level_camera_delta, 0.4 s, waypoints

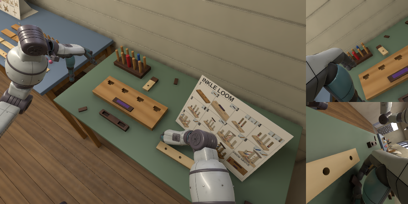R 81 852 389, 8 87 49, -98 -1 19, 9, tips 24 36 133, 27 75 135, 9 56 78. L -362 587 630, 0 100 0, -57 0 -82, 119, tips 21 14 152, 30 -130 154, 6 -130 154. Base. Camera 1637, -2 81 59, 100 3 0

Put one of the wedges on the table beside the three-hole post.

R500500500500500500509t500492501i499510500m500499503 L500500500 B500500500
